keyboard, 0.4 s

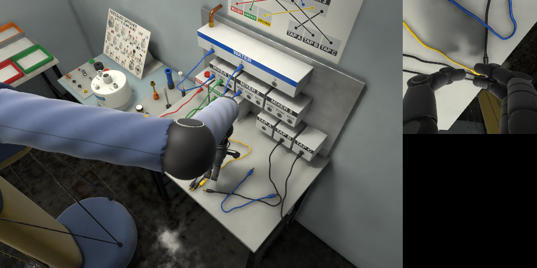R -13 1083 610, -15 98 -10, -31 -14 -94, 14, tips 0 -19 159, 15 17 160, -15 17 160. Base. Camera 1961, -5 80 60, 100 6 0

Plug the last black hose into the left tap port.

> a21 r1 s3 k1 q15 j1
